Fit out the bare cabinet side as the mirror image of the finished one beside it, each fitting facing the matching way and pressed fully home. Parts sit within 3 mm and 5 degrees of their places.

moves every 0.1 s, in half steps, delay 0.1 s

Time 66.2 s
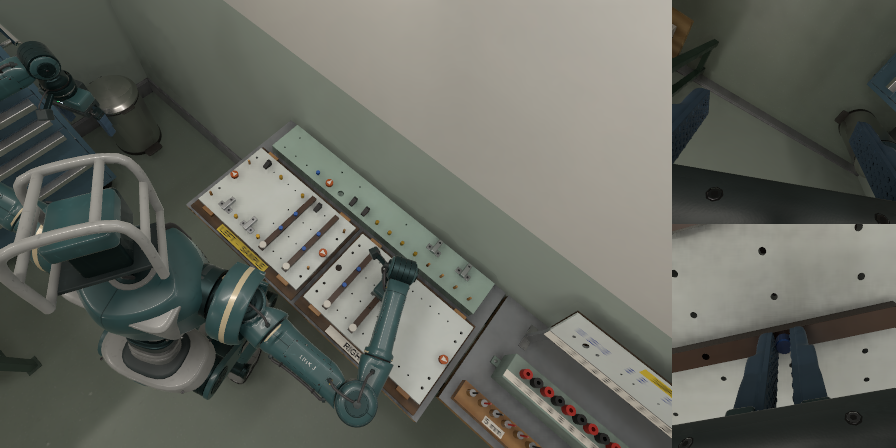C566 R557760312500600500566500575011e529711243 L355714409499600501406499534110e302670358

R500498500
hold
hold
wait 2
R500498500500500500515
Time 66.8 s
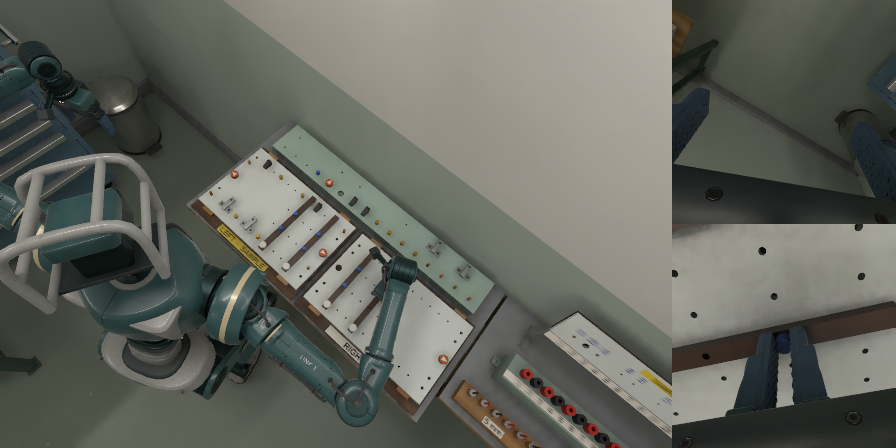C566 R557760312500600500567500575011e529711243 L355714409499600501406499534110e302670358

R500498500500500500508
hold
hold
R500488500500500500504
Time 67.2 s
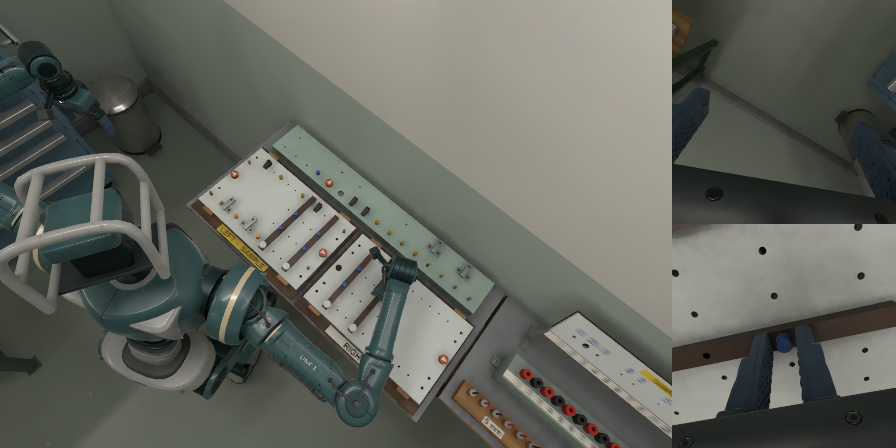C566 R557760312500600500567500575019e529711243 L355714409499600501406499534110e302670358

R498468501
R487462523
R469474560
R456488588
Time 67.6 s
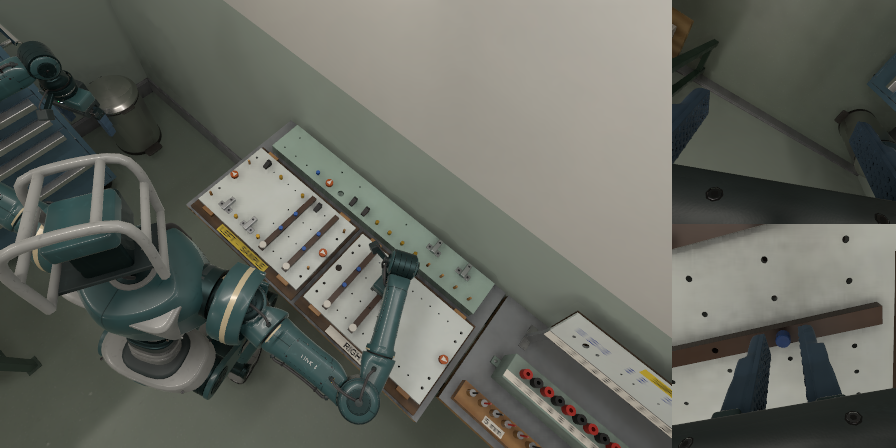C566 R555754316500600500567500575023e530711244 L355714409499600501406499534110e302670358

R452498596
R450500597
R450502597
R453502598
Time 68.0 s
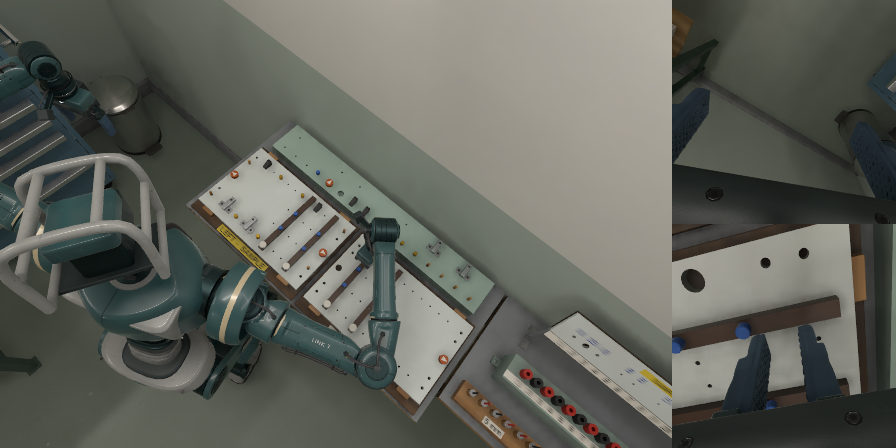C566 R544753337500600499566500575023e540711260 L355714409499600501406499534110e302670358

R453500598
R450500597e520494600 Le500498500
R449500595
R450498597
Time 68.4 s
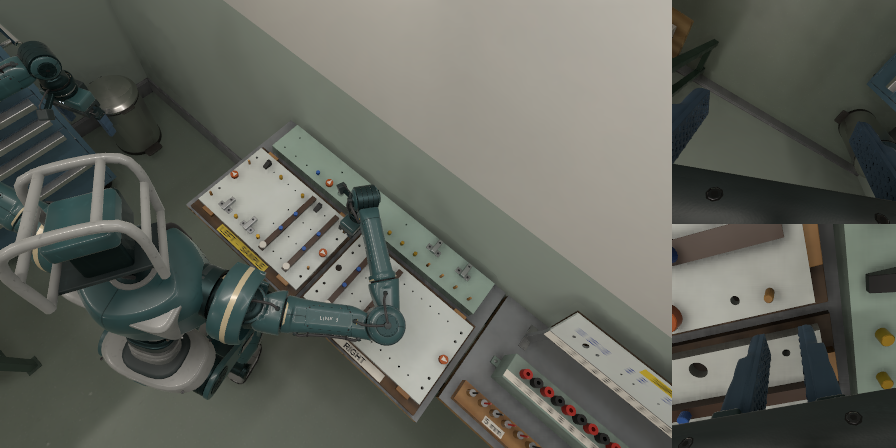C566 R533753358500600499567500575023e546711282 L355714409499600501406499534110e302670358

R450502597
R452502596
R452500596
R452500596
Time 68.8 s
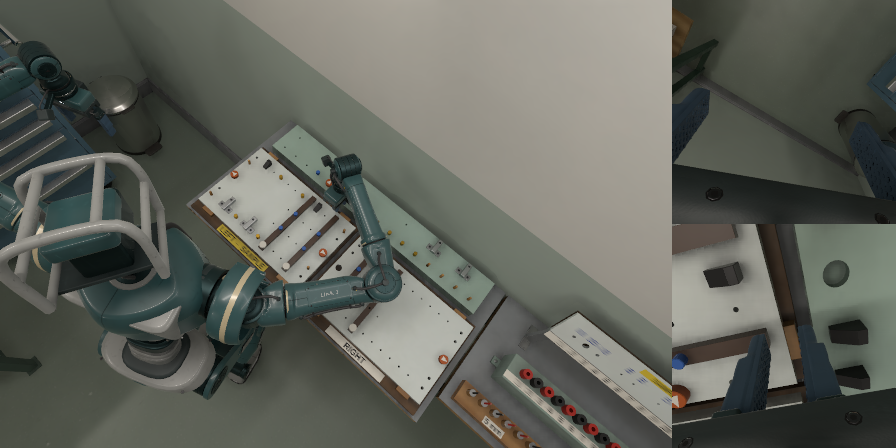C566 R523754378500600499567501575023e545710305 L355714409499600501406499534110e302669358

R450500597
R452502593
R457500585
R465500570
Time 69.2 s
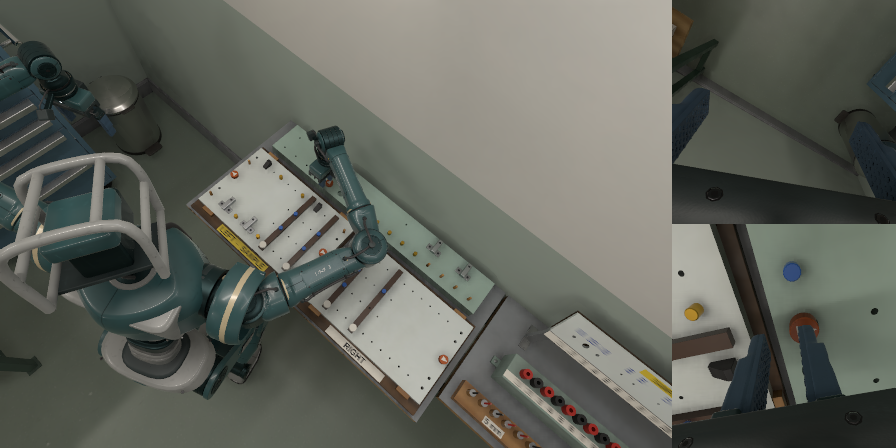C566 R512754399500600499567501575023e538710327 L355714409499600501406499534110e302669358

R475500549
R488500528
hold
hold
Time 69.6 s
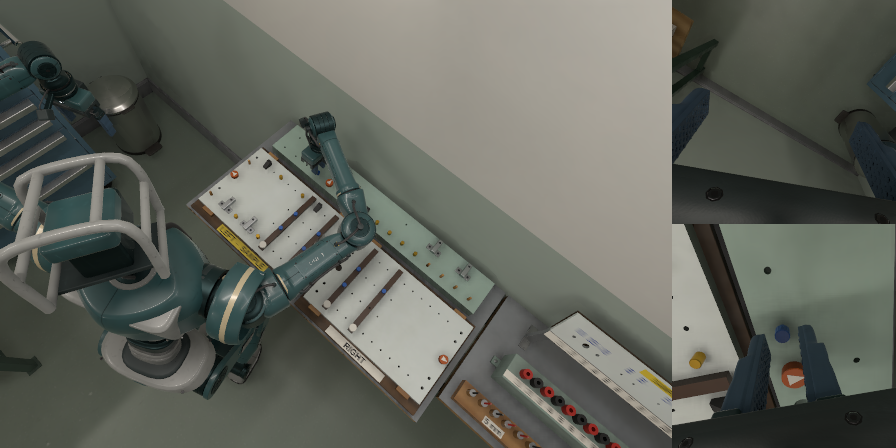C566 R507754408500600499567500575023e531709338 L355714409499600501406499534110e302669358

hold
R500500500
hold
R501506497
R501514494
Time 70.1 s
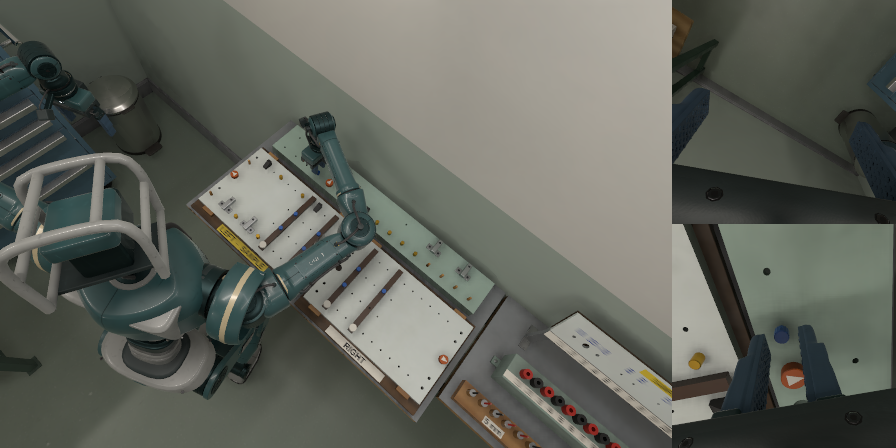C566 R507754408500600500566500575023e531709338 L355714409499600501406499534110e302670358

R502520496
R500518500
R498514501
R500512500
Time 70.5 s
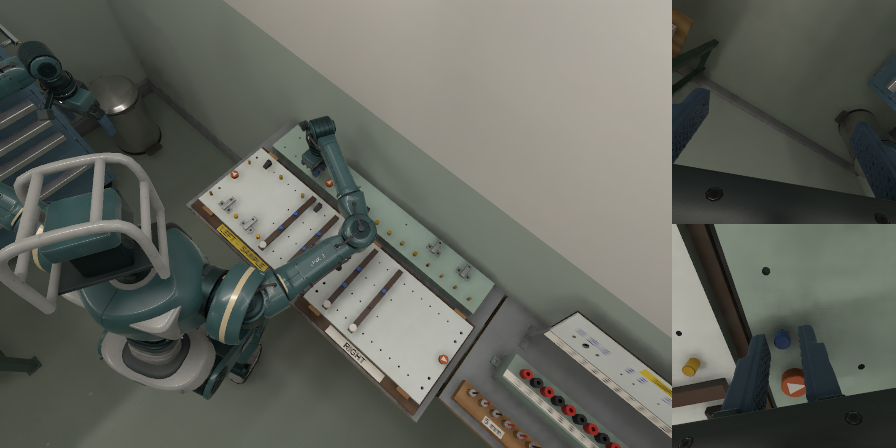C566 R507758408500600500567500575023e532711337 L355714409499600501406499534110e302670358

hold
hold
R500500500500500500476
hold
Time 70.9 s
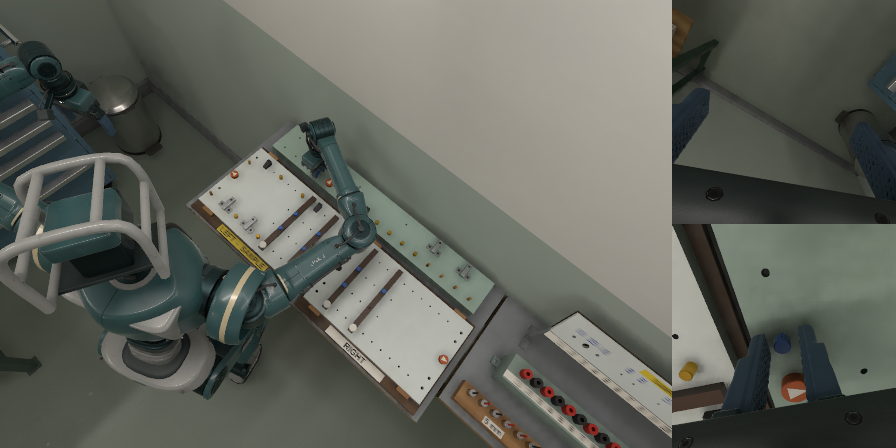C566 R507759407500600500566500575023e532711337 L355714409499600501406499534110e302670358

hold
hold
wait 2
R500478500
R501458494
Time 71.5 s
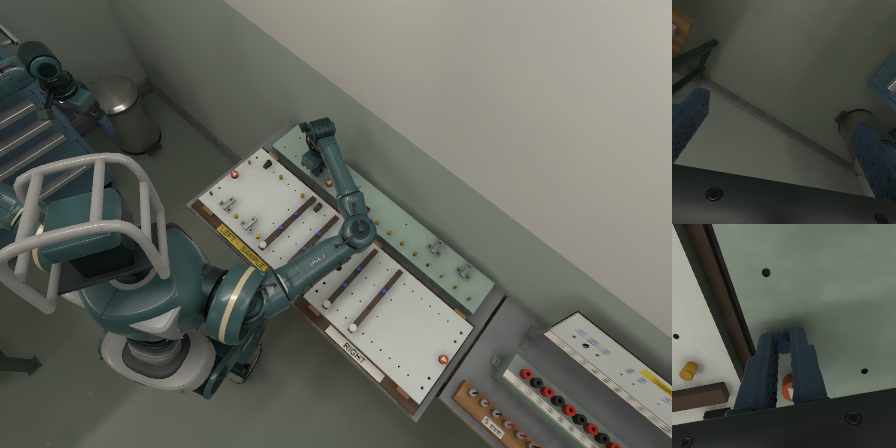C566 R507759407500600500566500575011e532711337 L355714409499600501406499534110e302670358

R511452466e519472470
R524460435e535478442
R532476413
R534492401
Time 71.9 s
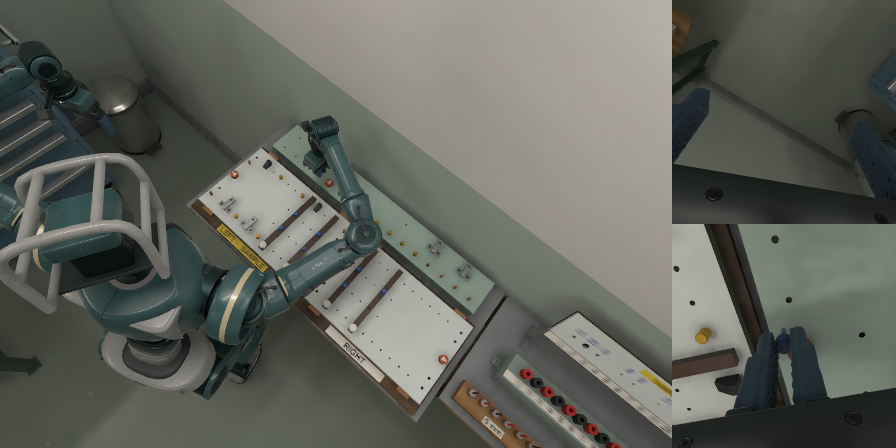C566 R511749398500600500567499575011e538707326 L355714409499600500406499534110e302670358

R535502399
R535502399
R537502398
R537502398
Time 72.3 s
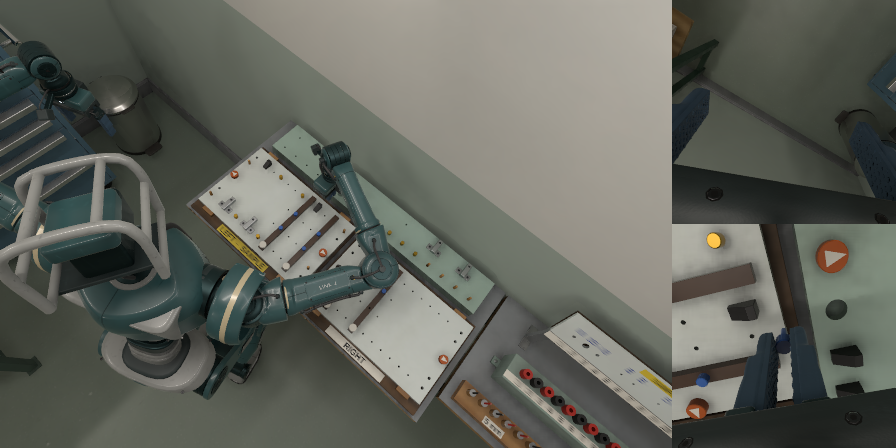C566 R519749376500600500566499575011e545709304 L355714409499600500406499534110e302670358

R537502398
R537502398
R537500398
R535500399
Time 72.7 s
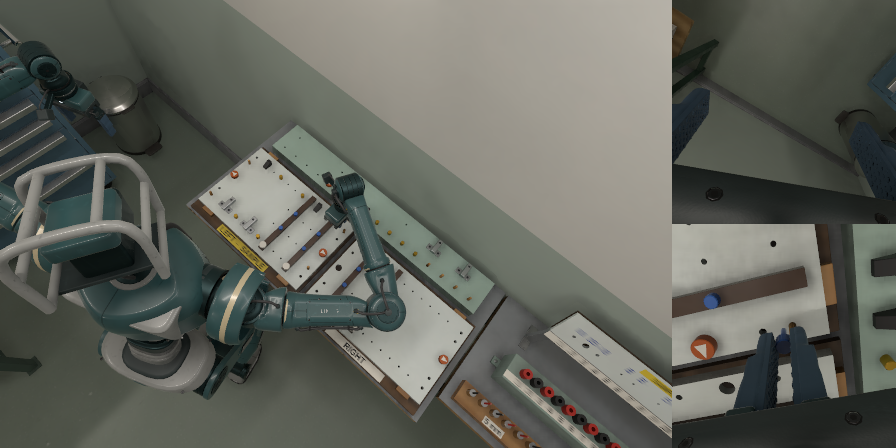C566 R526749357500600500567500575011e546710286 L355714409499600500406499534110e302670358

R535502399
R537502398
R538500399
R536500400e451510403
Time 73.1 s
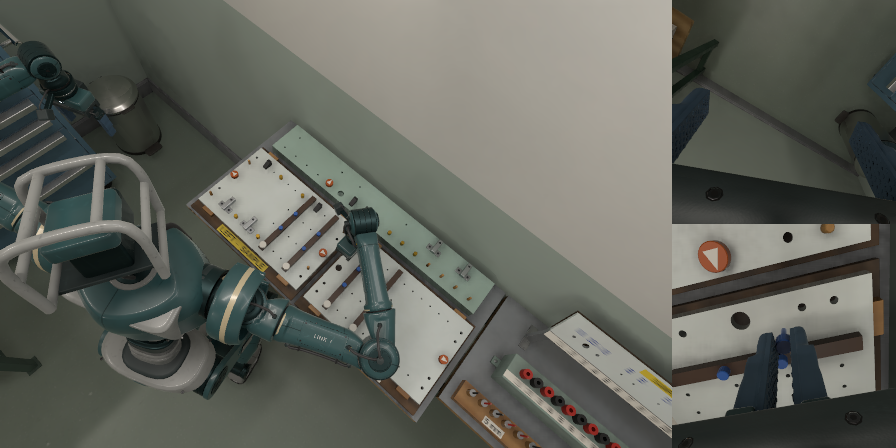C566 R534749332500600500566500575011e538711256 L355714409499600500406499534110e302670358

R535502399
R535502399498500501500e437496415
R533500407e434476424
R530504419e440478437
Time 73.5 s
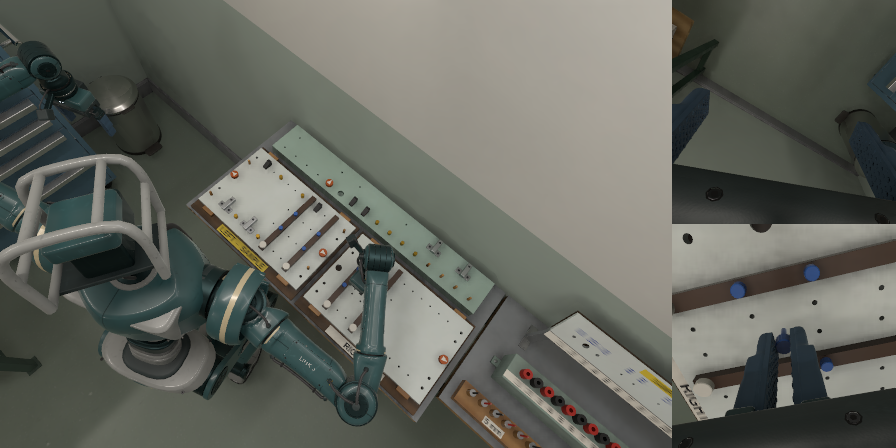C566 R542749311499600500566500575011e525710237 L355713409499600501406499534110e302669358

R520512445 Le498508504
R511518470
R505512489
hold
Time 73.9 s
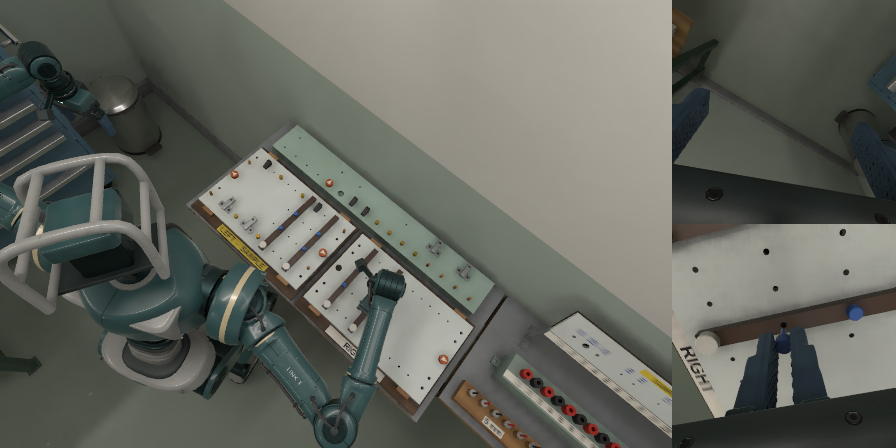C566 R546751301499600500566500575011e519710232 L355714409499600501406499534110e301670358

R500500500
hold
R500502500
R500510500
R500518500
R500518500
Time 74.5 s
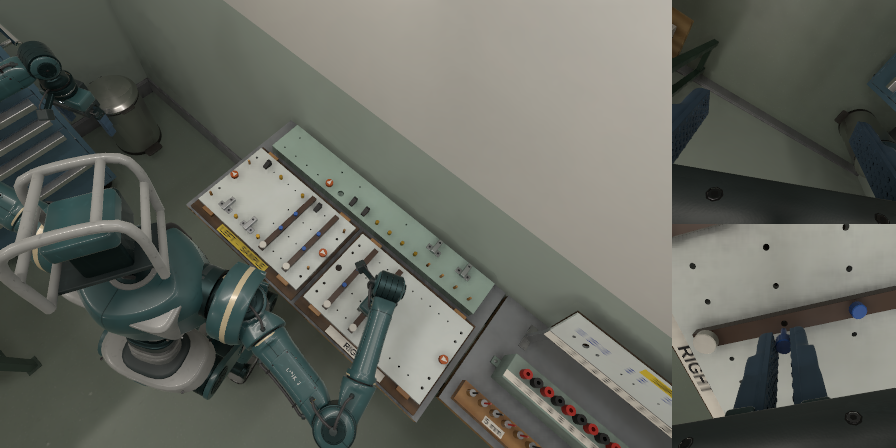C566 R546753300500600500566500575011e518710232 L355714409499600501406499534110e301670358

R500514500
R502510499
R502512499
R500516500
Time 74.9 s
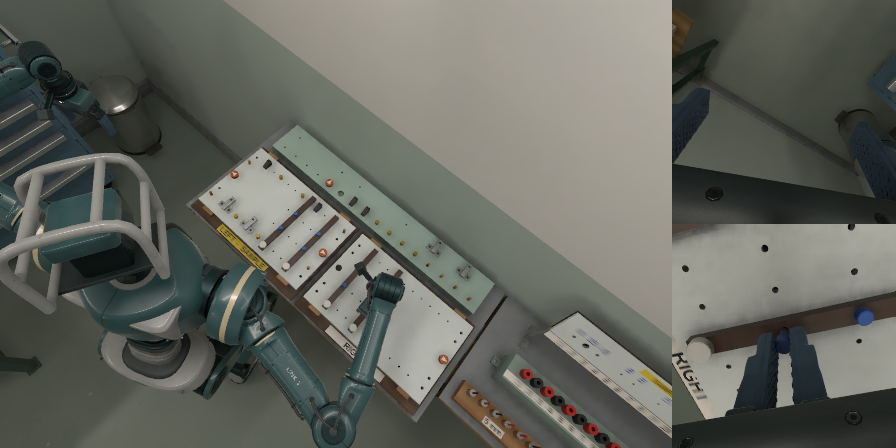C566 R546756300500600500566501575011e518709231 L355714409499600501406499534110e301670358

R500518500
R500516500
R500512500
R500510500
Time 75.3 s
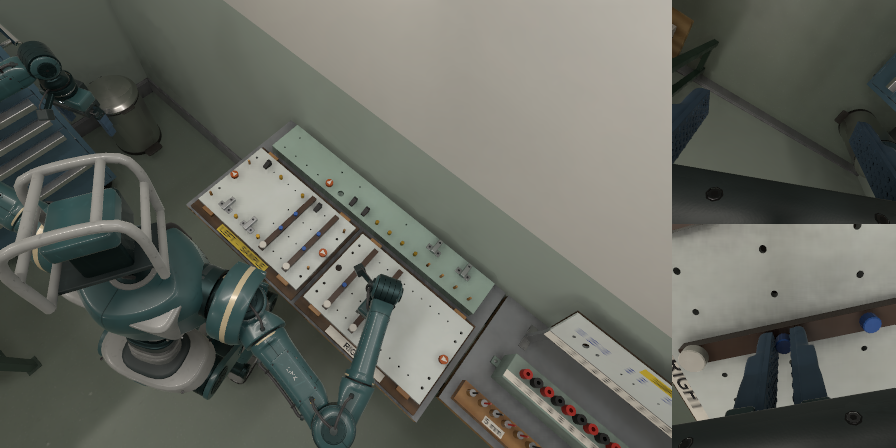C566 R546760300499600500566501575011e518709231 L355714409499600501406499534110e301670358

R500510500
hold
hold
R500504500
R500498500
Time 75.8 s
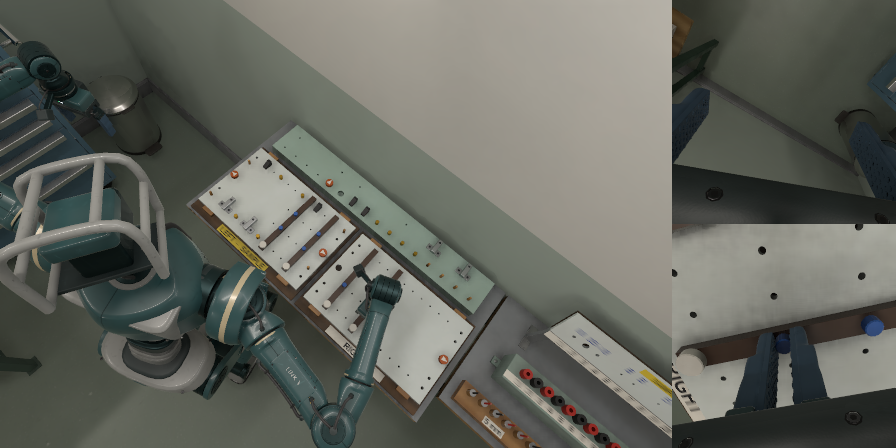C566 R546760300500600500566500575011e518709231 L355714409499600501406499534110e301670358

hold
hold
R500498500500500500514
R500498500500500500508
hold
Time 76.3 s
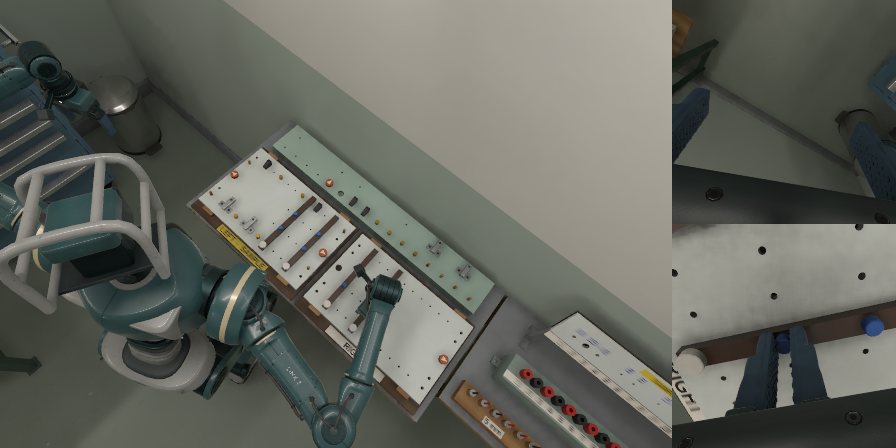C566 R546760300500600500566500575019e518709231 L355714409499600501406499534110e301670358

hold
R500496500500500500517
R500478500
R497462507
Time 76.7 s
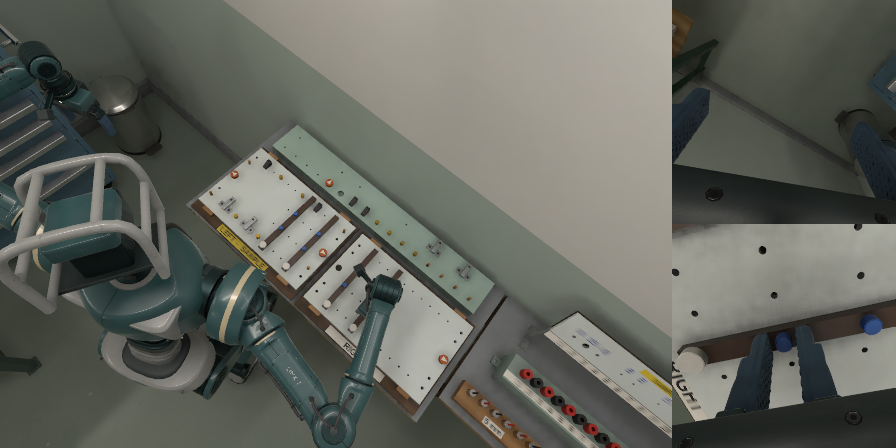C566 R546759300500600500566500575025e518709231 L355714409499600501406499534110e301670358

R487468541
R478482578
R473492599
R471498602
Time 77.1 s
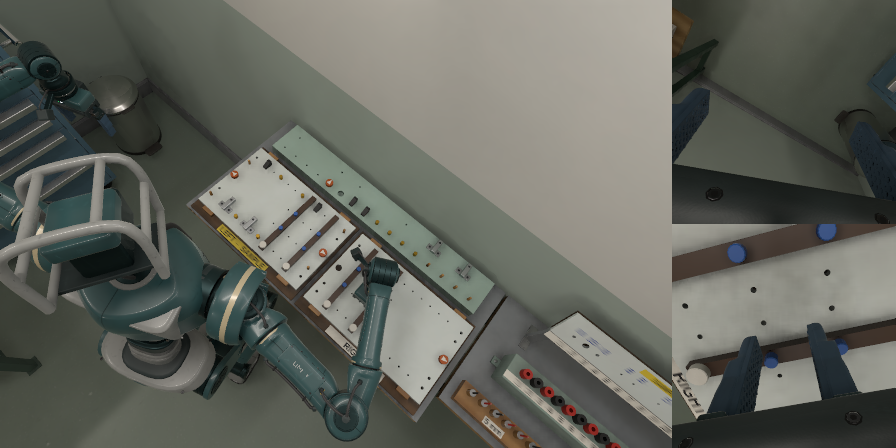C566 R543753312500600499566501575036e524708237 L355714409499600501406499534110e301670358

R470500601
R470502601
R471502602
R471500602
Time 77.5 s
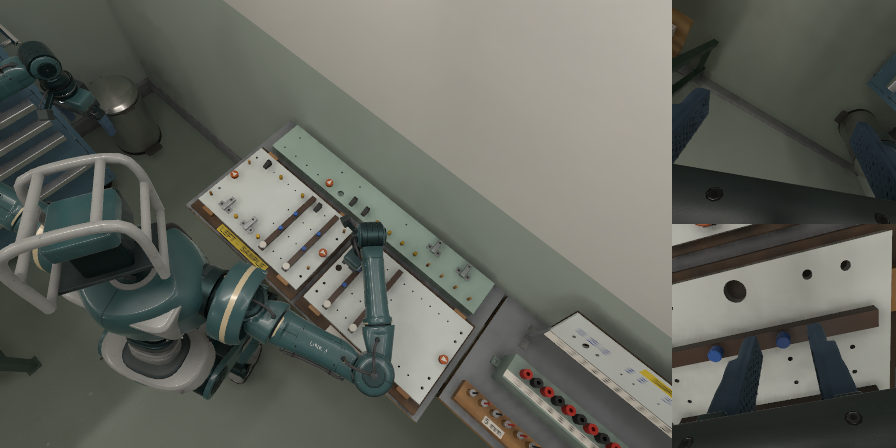C566 R535753336500600499566501575036e541710263 L355714409499600501406499534110e301670358

R471500600
R471500600
R470500601e516506608
R471500602e507502606
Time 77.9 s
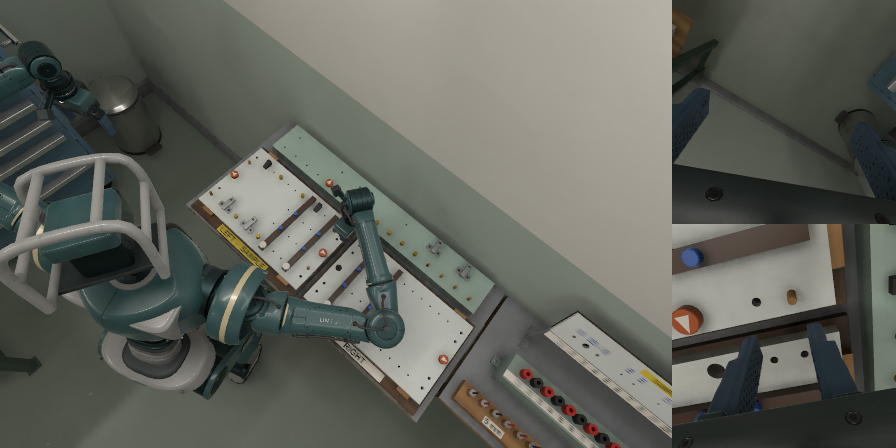C566 R530753355500600499566501575036e546712281 L355714409499600501406499534110e301670358

R471500602502500499500e499498605
R471502600e489502604
R471500600
R470502598
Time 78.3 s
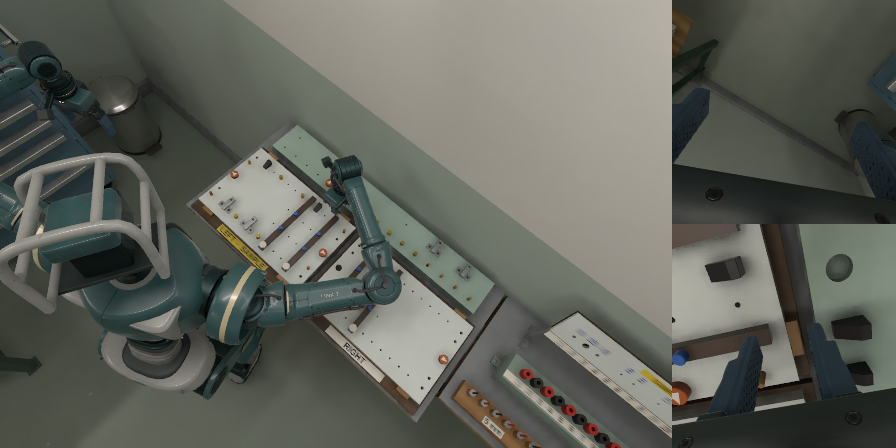C566 R523754377500600499567501575036e545713304 L355714409499600501406499534110e301670358

R473500591
R478500581
R483500560
R490500538
